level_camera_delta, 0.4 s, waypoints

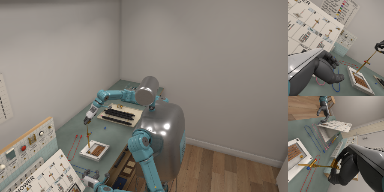R -351 866 1238, -42 89 19, -36 3 -93, 15, tips 16 26 107, 17 66 108, 6 44 68. L -257 1014 932, -4 26 96, 100 0 4, 31, tips 15 -23 125, 21 -70 125, 4 -70 125. Base. Camera 1125, 3 46 89, 100 -6 0

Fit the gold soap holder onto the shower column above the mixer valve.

R500504500500500500496t500501499i500496499m500500500 L500500500500500500499t500500500i500500500m500500500 B500500500
